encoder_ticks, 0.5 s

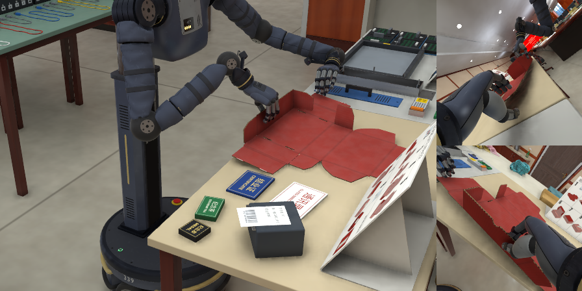R joints 13 18 -44 128 6 -85 42, 415 -10 870, 4 21 -98, 97 23 8, 0, tips 19 40 124, 21 53 126, 5 49 122, -11 44 120, -28 50 109. L joints 15 48 -14 67 130 -86 -107, 471 319 845, 19 -65 -73, -3 74 -67, 50, tips 15 -14 124, 21 -79 125, 4 -79 125, -12 -80 122, -28 -82 109. Torso joints 700. Base. Camera 1098 -1535 1624, -44 77 -46, 87 50 1
2201,2247,1546,3509,2111,1081,2530,0,19,40,124,21,53,126,5,49,122,-11,44,120,-28,50,109,2221,2592,1889,2807,3531,1064,828,50,15,-14,124,21,-79,125,4,-79,125,-12,-80,122,-28,-82,109,700,0,0,2048

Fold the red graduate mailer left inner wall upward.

2207,2257,1555,3507,2143,1094,2514,0,12,69,110,19,32,116,5,41,119,-11,43,119,-28,50,109,2201,2564,1889,2857,3520,1108,842,51,15,-14,124,21,-79,125,4,-80,125,-12,-80,122,-28,-82,110,701,0,0,2048
